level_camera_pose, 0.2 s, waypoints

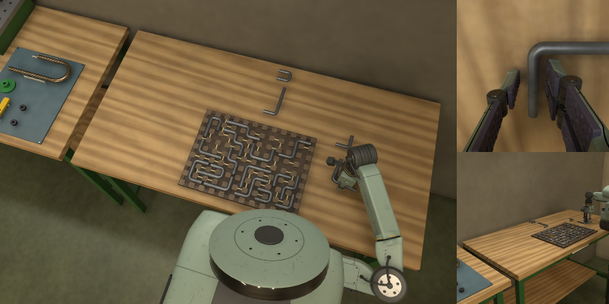R 364 1310 434, 0 100 0, 47 0 88, 30. Base. Camera 1332, -3 92 39, 100 3 0
R591827358500600500547500588030 B500500500

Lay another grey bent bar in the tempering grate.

R591827358500600500547500588000
